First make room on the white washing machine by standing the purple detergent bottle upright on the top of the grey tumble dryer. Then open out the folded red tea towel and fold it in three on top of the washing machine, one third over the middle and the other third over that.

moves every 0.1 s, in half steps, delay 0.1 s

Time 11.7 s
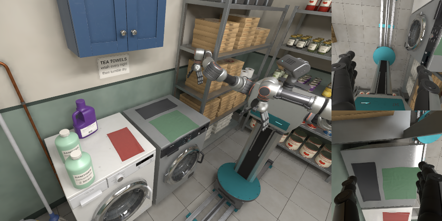C534 R575652607500600500565500424126t500425645i523574647m500574647r477574647e585598522 L641644451500600500435500576126t500576645i523426647m500426647r477426647e699588392

hold
B501500500
B505500500
B510500500
B515500500
B520500500
B525500500
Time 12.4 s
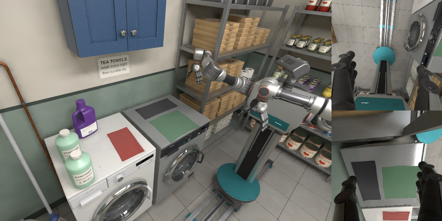C534 R572652604500600500565500424126t500425645i523574647m500574647r477574647e580598517 L637643448500600500435500576126t500576645i523426647m500426647r477426647e694588388

B529500500
B533500500
B537500500
B542500500
B546500500
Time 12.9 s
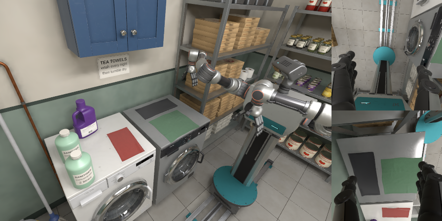C534 R558652592500600500565500424126t500425645i523574647m500574647r477574647e566598505 L623643437500600500435500576126t500576645i523426647m500426647r477426647e679588375

B549500500
B552500500
B556500500
B559500500
B562500500
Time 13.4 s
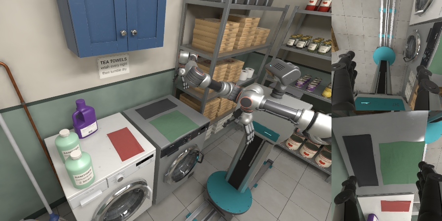C534 R536652573500600500565500424126t500425645i523574647m500574647r477574647e543598485 L601643418500600500435500576126t500576645i523426647m500426647r477426647e657588356

B564500500
B567500500
B569500500
B570500500
B571500500
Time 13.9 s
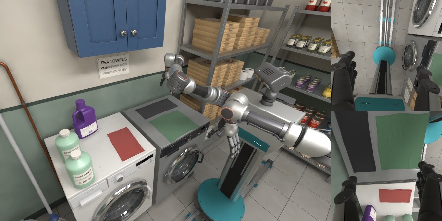C534 R507652548500600500565500424126t500425645i523574647m500574647r477574647e514598461 L573644393500600500435500576126t500576645i523426647m500426647r477426647e628588331

B572500500
B573500499
B573500499
B573500500
B572500500
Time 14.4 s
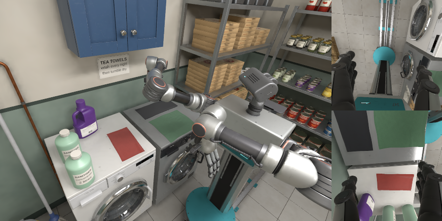C534 R477652522500600500565500424126t500425645i523574647m500574647r477574647e484598434 L542644367500600500435500576126t500576645i523426647m500426647r477426647e597588305

B572500500
B571500500
B570500500
B568500500
B566500500
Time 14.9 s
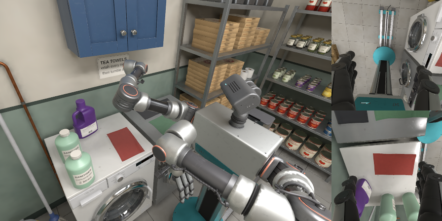C534 R447652496500600500565500424126t500425645i523574647m500574647r477574647e454598409 L512644341500600500435500576126t500576645i523426647m500426647r477426647e567588279

B564500500
B561500500
B558500500
B556500500
B553500500
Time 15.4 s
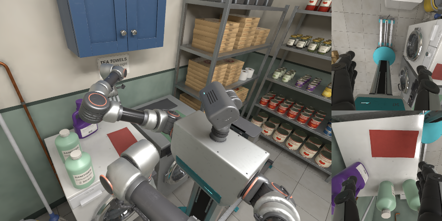C534 R420652474500600500565500424126t500425645i523574647m500574647r477574647e428598387 L486644318500600500435500576126t500576645i523426647m500426647r477426647e542588257

B549500500
B544500500
B540500500
B537500500
B533500500
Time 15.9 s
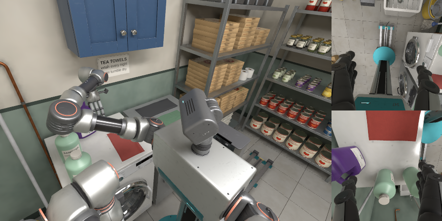C534 R403652458500600500565500424126t500425645i523574647m500574647r477574647e413598373 L468644303500600500435500576126t500576645i523426647m500426647r477426647e526588244

B528500500
B523500500
B519500500
B514500500
B509500500
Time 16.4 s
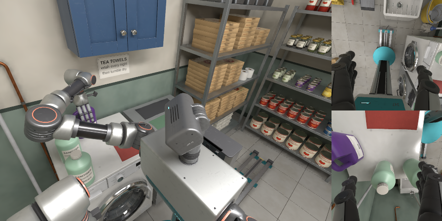C534 R391652448500600500565500424126t500425645i523574647m500574647r477574647e400598363 L456644293500600500435500576126t500576645i523426647m500426647r477426647e514588233

hold
B501500498
B500500492
B500500485
B500500478
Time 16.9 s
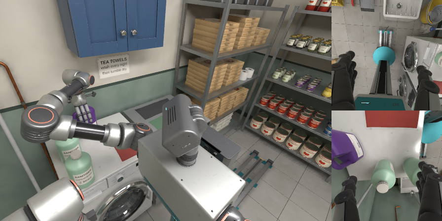C534 R391652449500600500564500423126t500425645i523574647m500574647r477574647e400598364 L454644293500600500436500577126t500576645i523426647m500426647r477426647e512588233

B500500472
B500500465
B500500459
B500500453
B500500447
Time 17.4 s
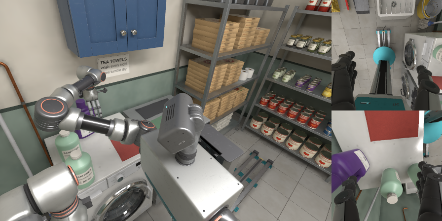C534 R405652468500600500553500415126t500425645i523574647m500574647r477574647e403598385 L447644304500600500447500585126t500576645i523426647m500426647r477426647e493588238

B500500442
B500500437
B500500433
B500500430
B500500426
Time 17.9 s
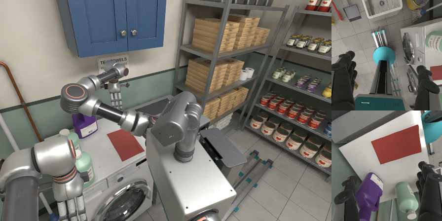C534 R432652493500600500534500406126t500425645i523574647m500574647r477574647e411598410 L438644324500600500466500594126t500576645i523426647m500426647r477426647e471588248

B500500423
B500500421
B500500420
B500500418
B500500418
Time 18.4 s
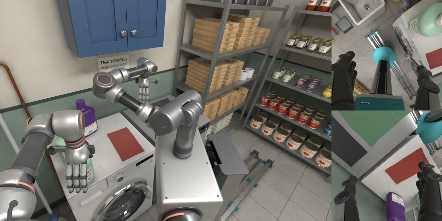C534 R482652519500600500502500400126t500425645i523574647m500574647r477574647e438598451 L433644358500600500498500600126t500576645i523426647m500426647r477426647e437588278

B500500418
B500500419
B500501420
B500500422
B500500424
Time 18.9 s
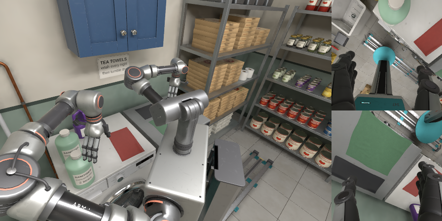C534 R531652528500600500473500404126t500425645i523574647m500574647r477574647e466598472 L438644387500600500527500596126t500576645i523426647m500426647r477426647e421588305

B500500427
B501500431
B500500436
B499500440
B500500445
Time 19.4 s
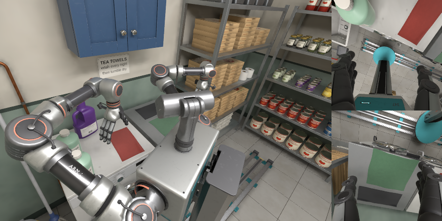C534 R578652523500600500448500415126t500425645i523574647m500574647r477574647e500598487 L450644413500600500552500585126t500576645i523426647m500426647r477426647e412588339

B501500450
B500500455
B499500461
B500500468
B501500475
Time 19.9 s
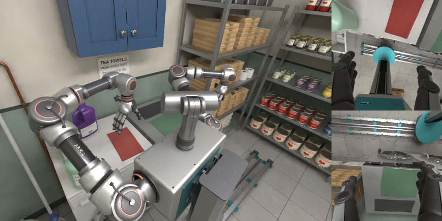C534 R608652512500600500433500426126t500425645i523574647m500574647r477574647e525598491 L462644427500600500567500574126t500576645i523426647m500426647r477426647e411588362

B500500482
B499500489
B500500495
hold
hold
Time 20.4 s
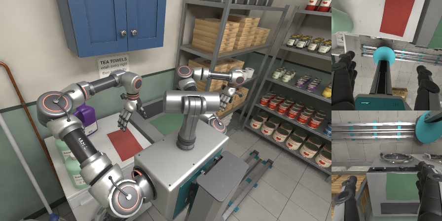C534 R618652506500600500428500430126t500425645i523574647m500574647r477574647e533598491 L467643432500600500572500570126t500576645i523426647m500426647r477426647e411588370

hold
R503498497498500499500
R512492491490498499500
R523484483480498495500
R533474471471498492500
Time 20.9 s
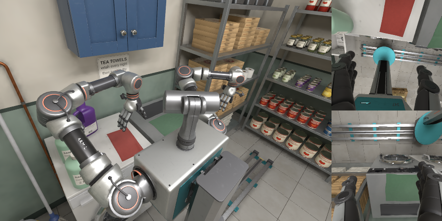C534 R619651506501600497429498430126t500425645i523574647m500574647r477574647e534598492 L467644432500600500572500570126t500576645i523426647m500426647r477426647e411588370

R544458458460498488500
R555440445448502484500e540512520
R561418435439506481500e546512520
R561392428432510476500e550516522
R556368426425516472500e554518521
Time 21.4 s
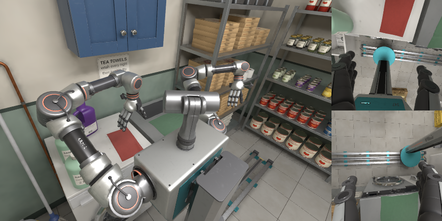C534 R632637492513589457427479435126t500425645i523574647m500574647r477574647e544601496 L467644432500600500572500570126t500576645i523426647m500426647r477426647e411588370

R543346432423522466500e557520520
R524330445422528464500e557522518
R503324461423532460500e557522518
R485328482425534459500e554524515
R467342503432534459500e551522512
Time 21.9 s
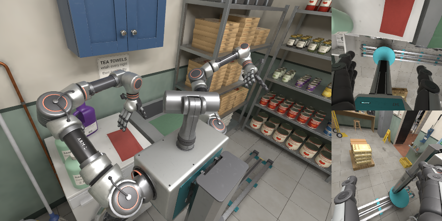C534 R641592474516534407408472474126t500425645i523574647m500574647r477574647e559605501 L467644432500600500572500570126t500576645i523426647m500426647r477426647e411588370

R457364519442532460500e546520508
R454390528451526466500e538518507
R458418530459522473500e528518506
R468448525471516479500e520512503
R484474516485508488500
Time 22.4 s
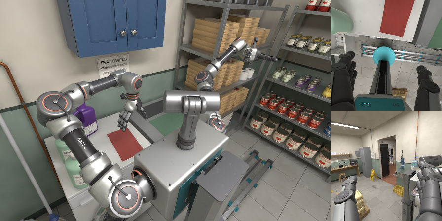C534 R629556479490481402400502509126t500425645i523574647m500574647r477574647e571609503 L467644432500600500572500570126t500576645i523426647m500426647r477426647e411588370

R494490506493504495500
hold
R501500498
hold
hold
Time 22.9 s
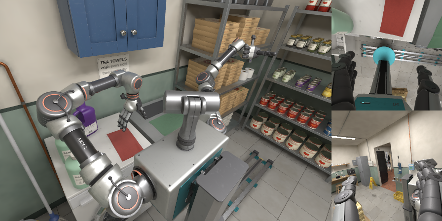C534 R628553481487477403401507512126t500425645i523574647m500574647r477574647e572610503 L467644432500600500572500570126t500576645i523426647m500426647r477426647e411588370

R497502501
R487506506501502498500t500506500i500494500m500494500r500494500 L497502497
R473510512501506496500t500511500i500488500m500488500r500488500 L494506494500498500500
R448520520504514495500t500509500i500494500m500494500r500494500e501540509 L489510490500494500500
R427530527506520494500t500508502i500497501m500498501r500498501e512570515 L486514485500492500500
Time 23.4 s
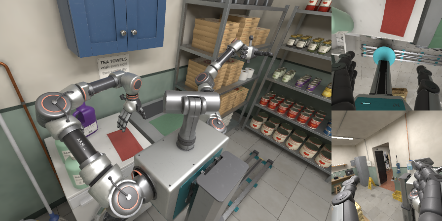C534 R621556483481479404402509517113t500434646i523564647m500564647r477564647e571615505 L466645430500600500570500571126t500576645i523426647m500426647r477426647e410589368

R407538535508522490500t500497499i500499499m500499499r500499499e522586516 L484518479500492500500
R394544541508526488500t500500499i500497499m500497499r500497499e542602508 L481522476500492500500
R389546539509528486500t500501498i500497499m500497499r500497499e586614496 L480522474500490500500e489508483
R387546537509530486500t500504500i500499500e614598483 L480520472498490499500
R388546535508530488500t500515502i500492501m500492501r500492501e595566478 L480520472500490500500
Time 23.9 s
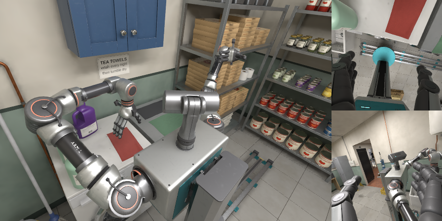C534 R595567492460488409409516538110t500435645i523562646m500562646r477562646e581637506 L461650424500600500564500577126t500576645i523426647m500426647r477426647e406590363

R387548532508530488500t500501500i500499500m500499500r500499500e546544484 L480522474500490500500
R382546528509530486500i500501500m500501500r500501500e518530491 L478522473500490500500
R377546529509532486500e527526488 L476524472500490500500
R381546526509532486500e541520485 L478522473498490499500
R386546521511532487500e526520488 L480520474498490499500
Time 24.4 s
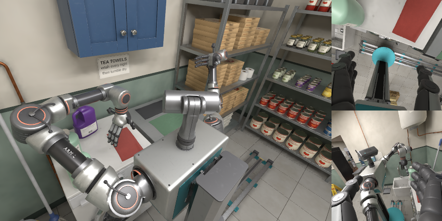C534 R558582502434503425427523565107t500437645i523561647m500561647r477561647e598651501 L454657416500600500556500583126t500576645i523426647m500426647r477426647e399593354

R385546519511532487500e505522493 L480522474499490502500
R380546517508532488500e494520498 L478524473500490500500
R376546514508532488500e492518499 L478522473500490500500
R378544510508532488500 L478522473500490500500
R381544507508532488500 L480522472500488500500
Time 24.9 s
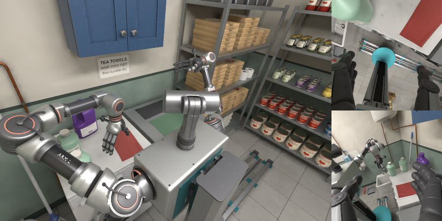C534 R528594506419517444448524582107t500437645i523561647m500561647r477561647e597655501 L449662409500600500548500588126t500576645i523426647m500426647r477426647e396596347

R380544504509532486500 L480522472500490500500
R378544504509532486500 L478522473500490500500
R377544501510532489500 L478522473498490499500
R376544497510532489500 L480522474497490501500
R379542494510532489500 L481520476499490502500
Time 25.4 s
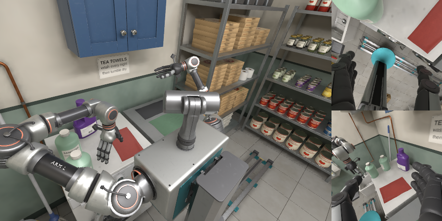C534 R495608507410532471476521595107t500437645i523561647m500561647r477561647e591657502 L443669401500600500539500592126t500576645i523426647m500426647r477426647e391600338

R378542491510530491500 L484516479500492500500
R378542487508530490500 L486514485500494500500
R376540484508532488500 L489512488500496500500
R376540484510532489500 L493508491500496500500
R378540480510530489500 L494504494
